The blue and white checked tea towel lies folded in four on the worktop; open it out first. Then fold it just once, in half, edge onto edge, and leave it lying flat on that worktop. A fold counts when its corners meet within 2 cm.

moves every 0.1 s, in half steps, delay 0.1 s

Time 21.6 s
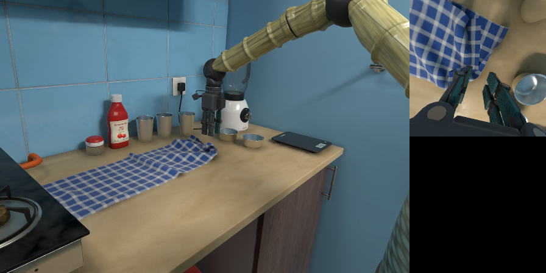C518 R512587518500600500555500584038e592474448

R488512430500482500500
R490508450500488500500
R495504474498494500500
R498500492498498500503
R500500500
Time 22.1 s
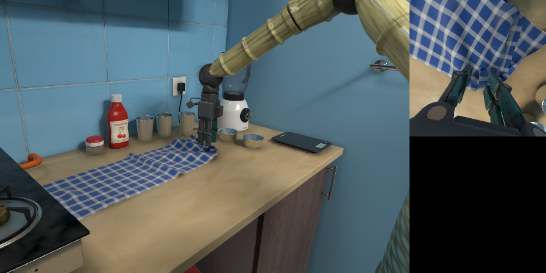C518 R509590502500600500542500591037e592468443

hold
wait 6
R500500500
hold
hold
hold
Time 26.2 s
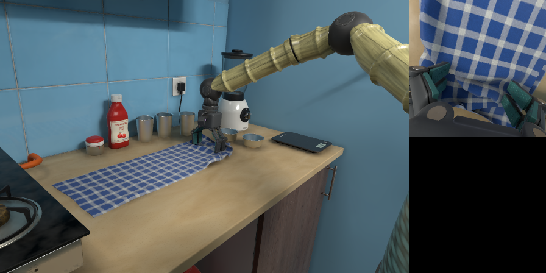C518 R512604518500600500426500568110e604493461

hold
R502500500
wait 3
R500498498
hold
R500494500500500500496
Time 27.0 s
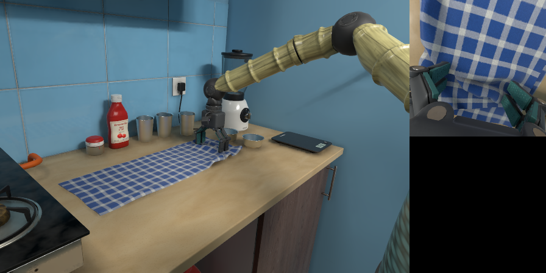C518 R513604519500600500426500568110e605493461

R500472498
R496446496500500500490
R484422491500500500490
R465420483500500500490
R437450474500498500486
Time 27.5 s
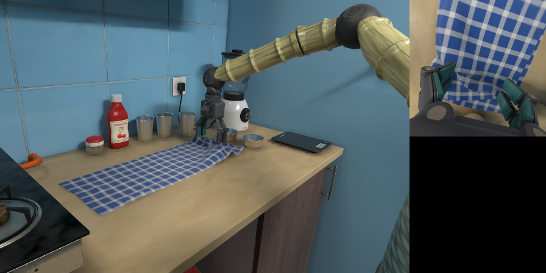C518 R511592518500600500426500568093e605488459

R413486467500500500478e434504488
R401508463e420514489
R401510461500500500483e417516485
R401508459e417518483
R401508461502500500483e417522481
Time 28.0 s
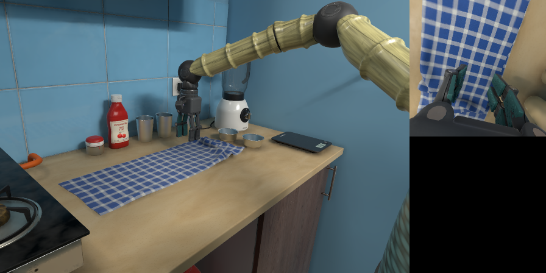C518 R487589509500600500426500568053e588488455

R401510463
R407510465500498502491
R427508470
R451504480
R478500491
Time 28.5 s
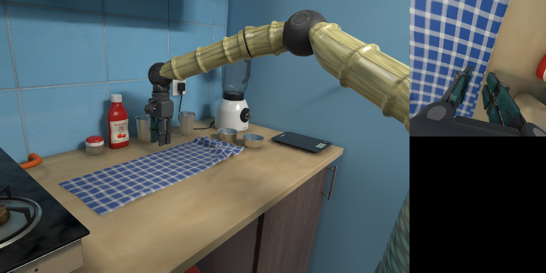C518 R464591500500600500426500567032e567495449

hold
hold
R500500500
hold
R502514498
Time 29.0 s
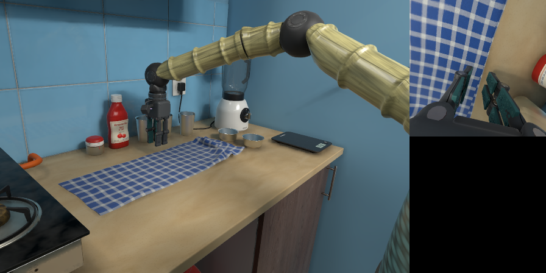C518 R462591499500600500426500567032e564496448

R504532496500502498500
R504544496
R500542498
R500526498
hold
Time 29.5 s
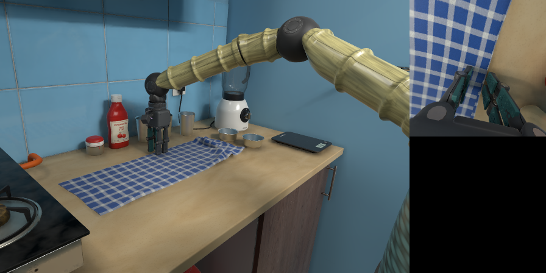C518 R463601499501600500426500568032e563499449

hold
R500498500
hold
R500500500
R500502498
R500504498
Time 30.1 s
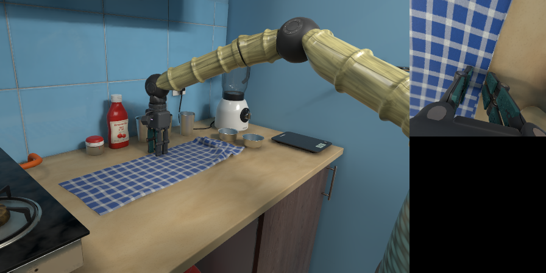C518 R463601499500600500426500568032e563499449

R500504500
R500504500
R500504498500500500491
R502504496
R506504494500500500490
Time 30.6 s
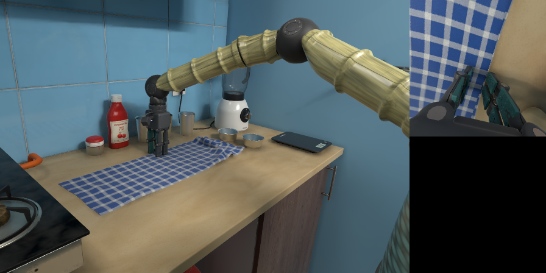C518 R463602499500600500426500568032e563500449

R508506494500500500490
R508504494500500500490
R510504492500500500493
R512504490500500500493
R510506492
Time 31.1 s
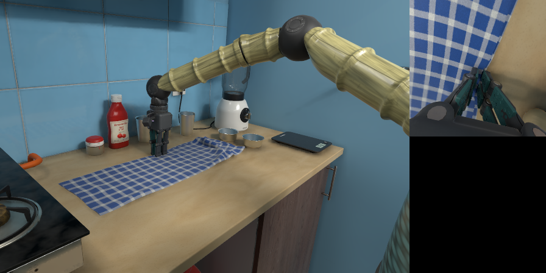C518 R464601497500600500426500568007e565498449

hold
hold
hold
R506480496500500500490
R512460492
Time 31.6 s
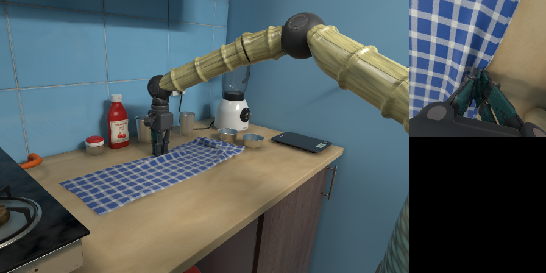C518 R465601496500600500426500568004e566495449

R514448490
R510446490
R504464494
hold
R500500500
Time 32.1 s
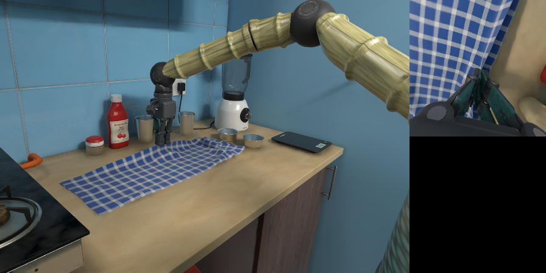C518 R468590494500600500426500568002e570489448

hold
hold
R500498498
hold
hold
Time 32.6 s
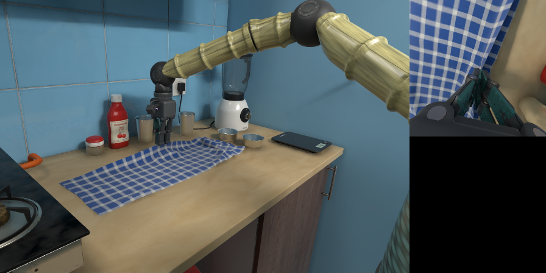C518 R468590494500600500426500568002e570488448

hold
hold
R506476494
R512450488
R521422479
R529410473e546446487
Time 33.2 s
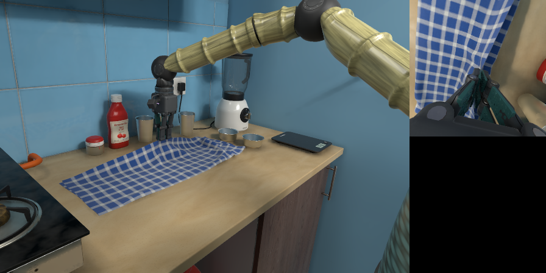C518 R470583493500600500426500568002e572485447

R537408465e556442486
R545414459
R552424452
R558432446
R564444440
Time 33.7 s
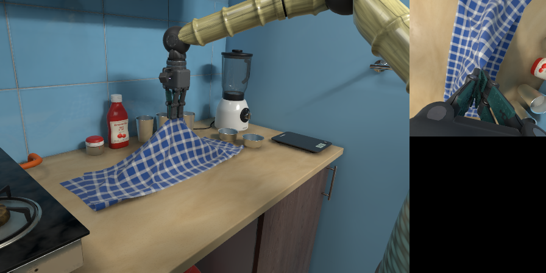C518 R481560482499600501426499568002e587469442

R570456434e579450479
R576470431e581458481
R578484429e579464481
R576502429e575470482
R576514429e570476484
